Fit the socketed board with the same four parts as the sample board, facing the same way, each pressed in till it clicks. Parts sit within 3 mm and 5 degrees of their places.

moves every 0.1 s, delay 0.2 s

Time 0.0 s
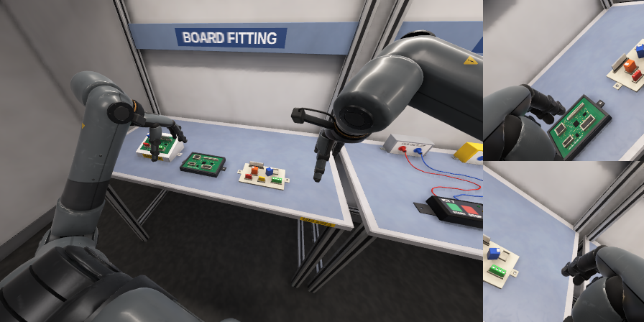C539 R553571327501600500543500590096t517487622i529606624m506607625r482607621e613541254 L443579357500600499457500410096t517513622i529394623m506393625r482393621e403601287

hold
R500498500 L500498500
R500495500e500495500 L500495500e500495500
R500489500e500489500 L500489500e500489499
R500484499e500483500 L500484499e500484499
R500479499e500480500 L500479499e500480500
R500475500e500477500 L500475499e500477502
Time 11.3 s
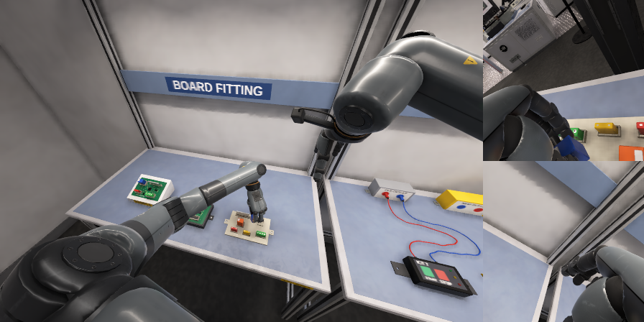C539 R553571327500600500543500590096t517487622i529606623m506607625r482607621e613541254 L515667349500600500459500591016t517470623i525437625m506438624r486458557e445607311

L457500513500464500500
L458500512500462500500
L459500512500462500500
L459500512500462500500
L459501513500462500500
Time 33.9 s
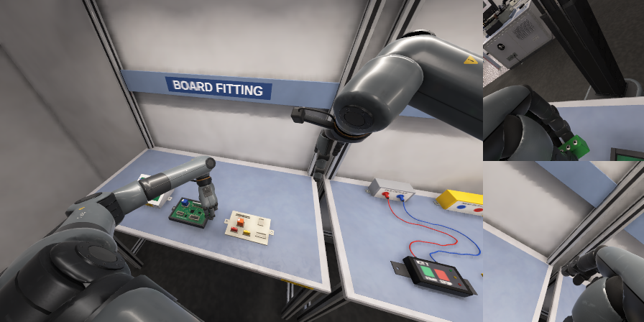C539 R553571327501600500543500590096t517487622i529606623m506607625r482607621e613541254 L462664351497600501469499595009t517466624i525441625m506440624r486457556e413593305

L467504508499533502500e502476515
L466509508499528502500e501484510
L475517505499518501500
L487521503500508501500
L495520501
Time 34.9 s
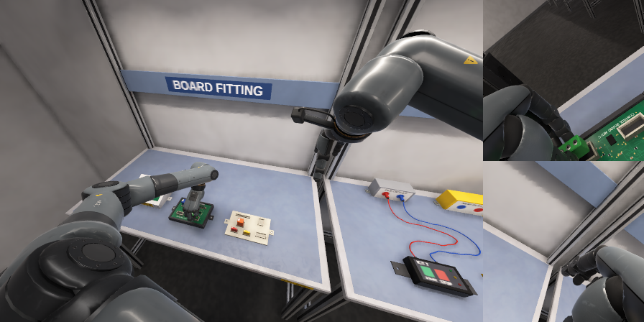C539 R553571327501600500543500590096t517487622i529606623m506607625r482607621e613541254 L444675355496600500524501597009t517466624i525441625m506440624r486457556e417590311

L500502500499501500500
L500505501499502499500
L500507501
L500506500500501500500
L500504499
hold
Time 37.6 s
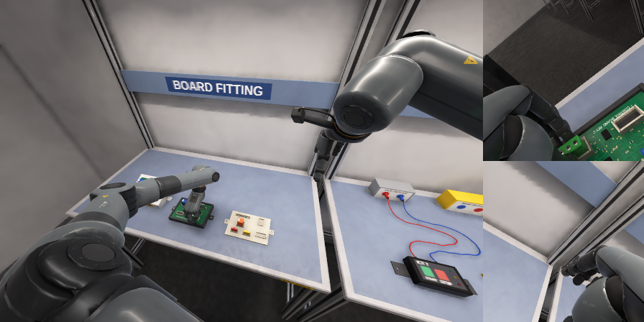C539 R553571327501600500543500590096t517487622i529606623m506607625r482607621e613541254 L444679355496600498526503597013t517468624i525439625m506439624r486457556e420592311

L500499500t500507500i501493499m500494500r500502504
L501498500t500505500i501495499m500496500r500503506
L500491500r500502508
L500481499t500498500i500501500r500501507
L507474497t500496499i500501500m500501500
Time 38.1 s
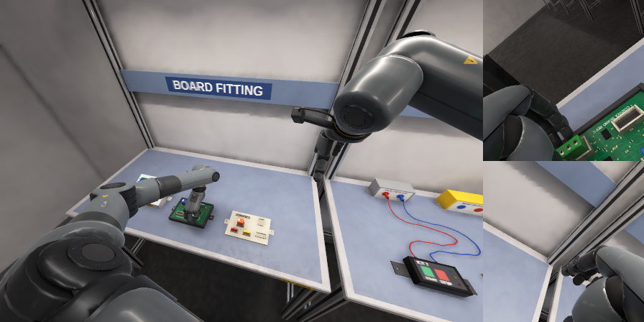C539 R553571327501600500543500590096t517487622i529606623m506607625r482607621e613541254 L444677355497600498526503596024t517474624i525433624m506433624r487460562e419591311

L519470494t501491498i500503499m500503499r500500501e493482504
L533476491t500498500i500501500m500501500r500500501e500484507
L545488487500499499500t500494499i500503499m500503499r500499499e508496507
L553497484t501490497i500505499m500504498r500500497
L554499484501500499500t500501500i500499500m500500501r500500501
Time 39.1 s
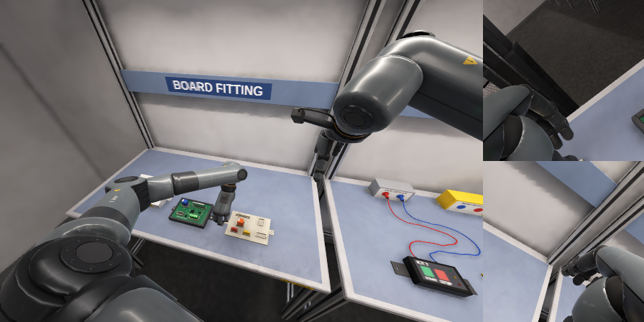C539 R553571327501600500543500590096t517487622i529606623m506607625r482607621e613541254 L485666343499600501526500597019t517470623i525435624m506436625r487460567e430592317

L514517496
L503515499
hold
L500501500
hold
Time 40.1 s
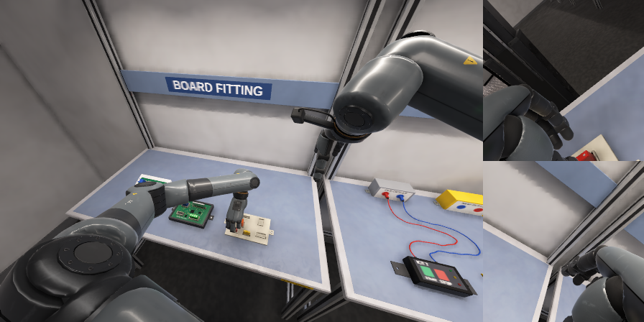C539 R553571327501600500543500590096t517487622i529606623m506607625r482607621e613541254 L493674341500600500525500597019t517471623i525435625m506435625r487460567e436597316

L500517499
L500513499500500500500m500501499
L500508500t500496500i500504500m500506499
L500504500m500505500
Li500505500m500504500
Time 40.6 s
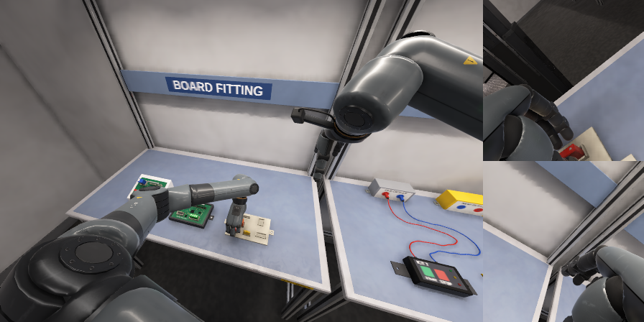C539 R553571327501600500543500590096t517487622i529606623m506607625r482607621e613541254 L492682341500600501524499597017t517470623i525436625m506437624r487460567e439600315

L500501500t500497500i500505500m500504500
Lt500497500i500505500m500505500
L500499499i500505500
L500496499t500502500i499505500m500499500
L500492500t501492498i500504499m500504498
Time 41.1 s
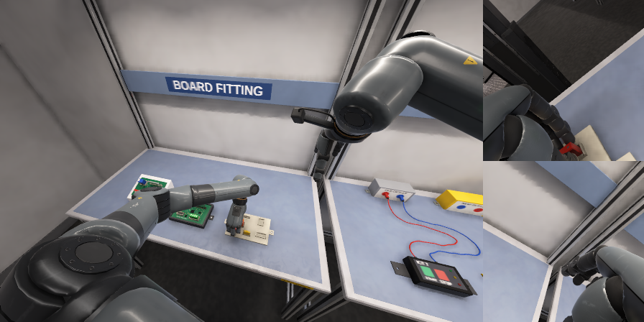C539 R553571327501600500543500590096t517487622i529606623m506607625r482607621e613541254 L493682341500600501524499597007t517466623i524443625m506443625r487460567e439600315

L500487500t503477491i499509495m500510494r500500497
L500484500t505465483i499515492m500516491
L499484500t505465482i499517491m500516491r500500497
L500486500i498518492m500516491r500500497e495492504
L500491500t504468484m500517491r500500497
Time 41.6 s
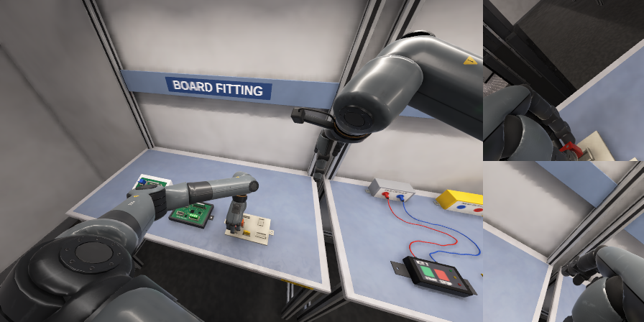C539 R553571327501600500543500590096t517487622i529606623m506607625r482607621e613541254 L492676341500600501524499597003t517463622i524444624m506444624r487460564e436597316

L500496500r500500497
Lr500500497
hold
Li498519491r500499498
L500493500
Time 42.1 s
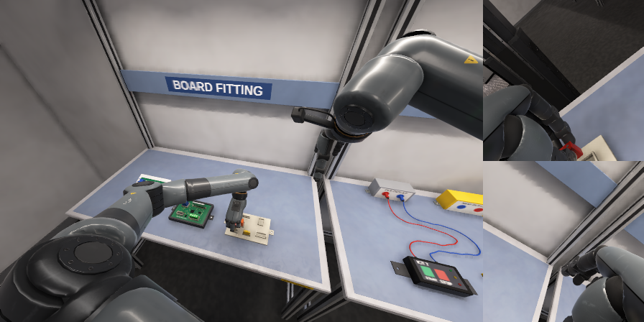C539 R553570327501600500543500590096t517487622i529606623m506607625r482607621e613541254 L492673341500600501524499597003t517463622i524444624m506444624r487460559e435596317

L499483501
L487478505r500499498
L470481509499501500500
L455488513498501501500
L449495516498501501500
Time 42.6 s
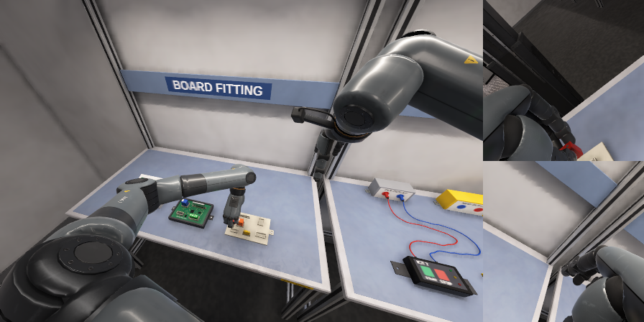C539 R553571327500600500543500590096t517487622i529606623m506607625r482607621e613541254 L486665343500600500525499597003t517463622i524444624m506444624r487458557e429592317

L446500517497501501500
L445500517
L446499517498502501500
L447499517498502501500
L446500516498502501500
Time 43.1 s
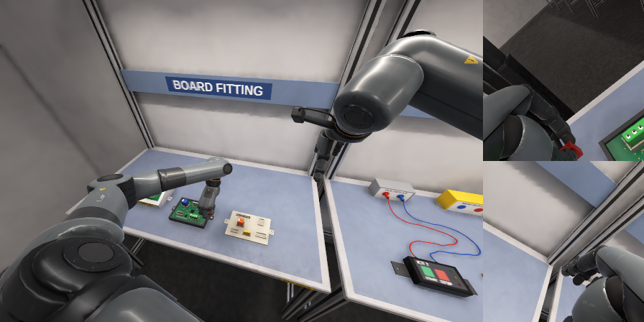C539 R553570327501600500543500590096t517487622i529606623m506607625r482607621e613541254 L458664351499600496527504596003t517463622i524444624m506444624r487458556e418586313

L446500516498502501500
L448502516498501501500e497493501
L452505515499501501500
L463511512499501501500
L478520506
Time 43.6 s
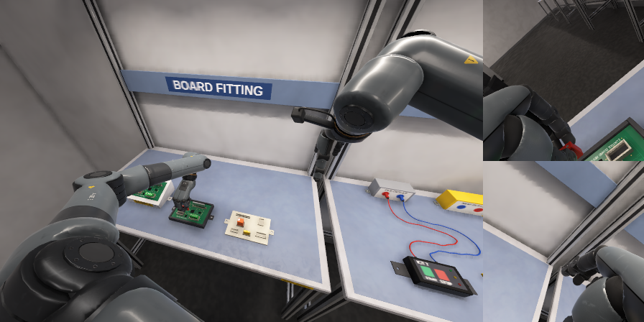C539 R553570327501600500543500590096t517487622i529606623m506607625r482607621e613541254 L430665360498600493529508595003t517463622i524444624m506444624r487458556e415582313

L491522502
L498519500
L501512500
hold
hold
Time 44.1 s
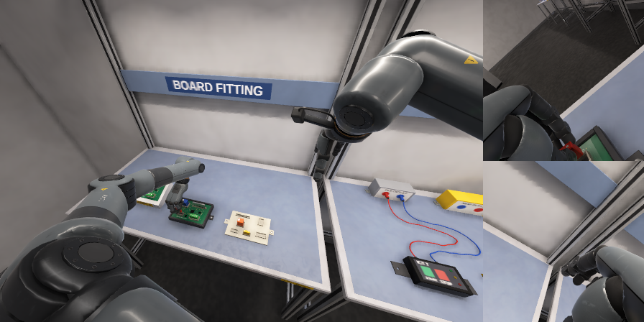C539 R553571327501600500543500590096t517487622i529606623m506607625r482607621e613541254 L424674361498600491530509595003t517463622i524444624m506444624r487458556e420587314

L500500500
L500503499501499500500
L500505499
L500506499500499500500
L500506500
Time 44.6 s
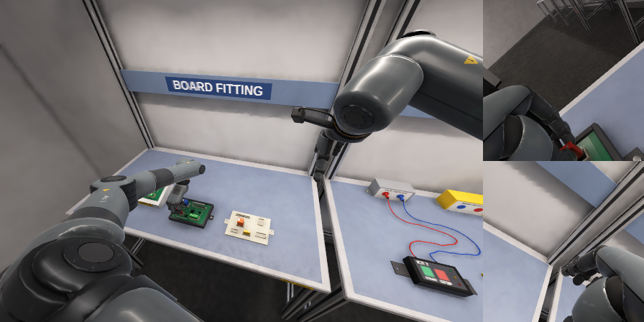C539 R553571327501600500543500590096t517487622i529606623m506607625r482607621e613541254 L424676361498600492529508595003t517463622i524444624m506444624r487458556e420588314

L500504500
L500502500
hold
hold
L500502500500500499500
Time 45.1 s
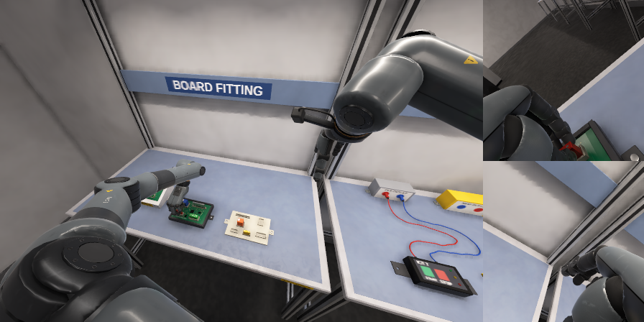C539 R553571327501600500543500590096t517487622i529606623m506607625r482607621e613541254 L424677361498600492529508595003t517463622i524444624m506444624r487458556e422589314

L500504500
L500504500
L501504500
hold
L500502500
L500500500
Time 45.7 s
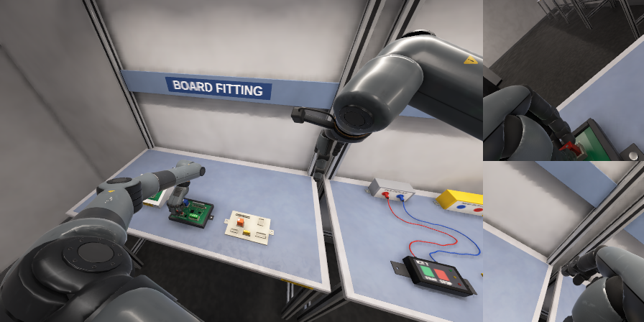C539 R553570327501600500543500590096t517487622i529606623m506607625r482607621e613541254 L423679362499600492529508595003t517463622i524444624m506444624r487458556e423590315

L500498500
L500497500
hold
hold
hold
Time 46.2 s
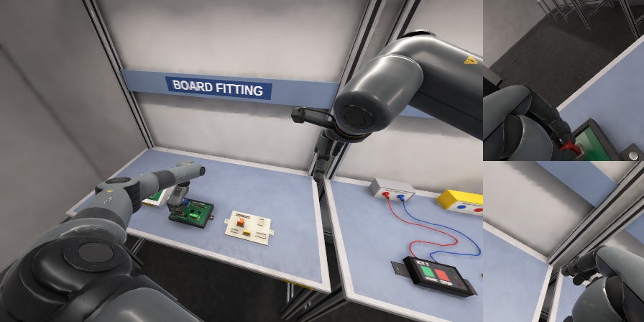C539 R553571327501600500543500590096t517487622i529606623m506607625r482607621e613541254 L424678361499600492529508595003t517463622i524444624m506444624r487458556e422589314

hold
hold
L500501500t502483493i499510496m500509495
L500502500t500501500i500501500m500501500
Li500499500m500499500
L500501500t500501500i500498500m500498500
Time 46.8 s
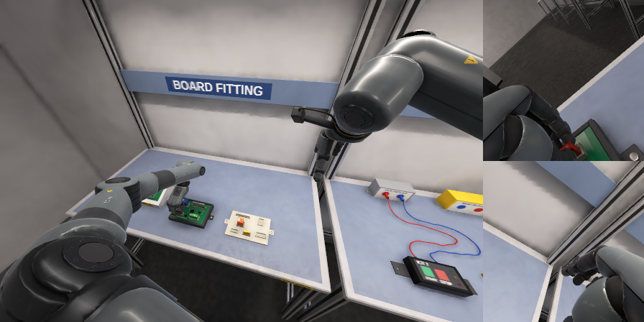C539 R553570327501600500543500590096t517487622i529606623m506607625r482607621e613541254 L424678361499600492529508595003t517464622i524443624m506444624r487458556e423590314

L500501500t500501500i500498500m500498500
L500500500t500502500i500497500m500497500
L500498499t500506500i501494500m500493500r500501504
L500496499m500494500r500502506
L500490500t500503501r500502506
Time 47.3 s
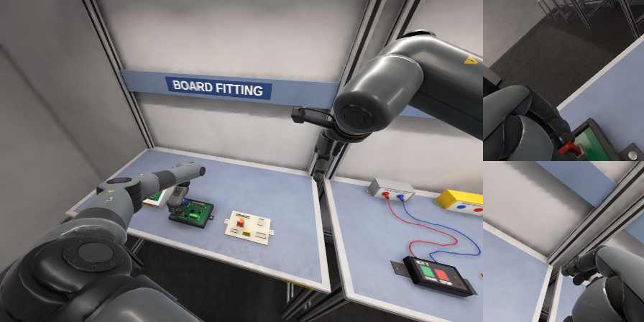C539 R553571327501600500543500590096t517487622i529606623m506607625r482607621e613541254 L424678361499600492529508595010t517467623i525440625m506441624r487458556e422590314

L500482500t500503501i500497500m500497500r500500506
L500473500t500507501i501492500m500492500
L500466500t500513500i501487500m500487500r500500503
L500460500t500516500i502484500m500484500
L499456500t500514500i501487500m500486500r500500501e484470499
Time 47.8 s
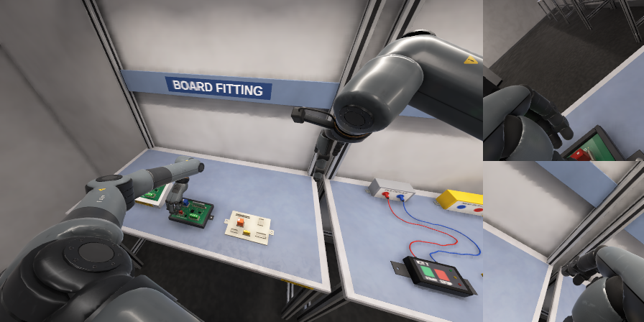C539 R553571327501600500543500590096t517487622i529606623m506607625r482607621e613541254 L424669361499600492529508595028t517475624i526431625m506431625r487460565e416584313

L500456499m500492500e486467500
L501460499e489473498
L501467500e492481497
L500473501e496483500
L499485500
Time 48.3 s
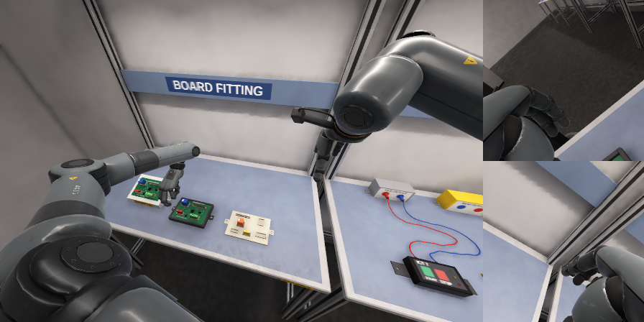C539 R553571327501600500543500590096t517487622i529606623m506607625r482607621e613541254 L424647361499600493529507595059t517491624i527416625m506415625r487460567e409570312

hold
hold
hold
hold
hold
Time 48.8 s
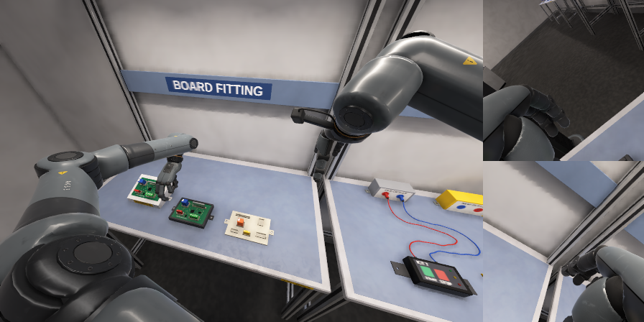C539 R553571327501600500543500590096t517487622i529606623m506607625r482607621e613541254 L424642361499600492529508595059t517491624i527416625m506415625r487460567e408567312

hold
hold
hold
hold
hold
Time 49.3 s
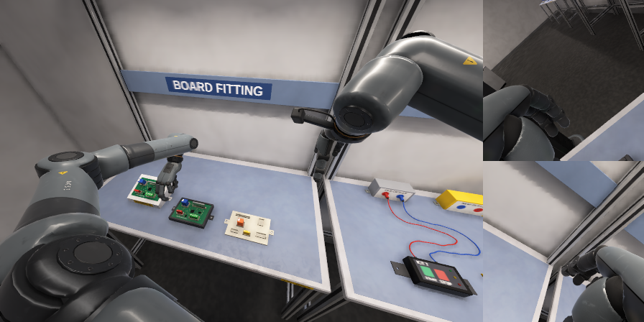C539 R553571327501600500543500590096t517487622i529606623m506607625r482607621e613541254 L424642361499600492529508595059t517491624i527416625m506415625r487460567e408567312

hold
hold
hold
hold
hold
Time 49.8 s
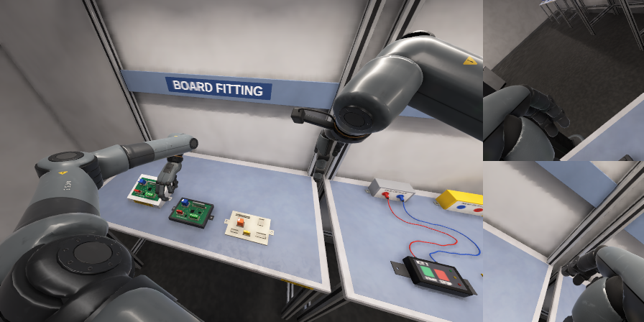C539 R553571327501600500543500590096t517487622i529606623m506607625r482607621e613541254 L424642361499600492529508595059t517491624i527416625m506415625r487460567e408567312

done
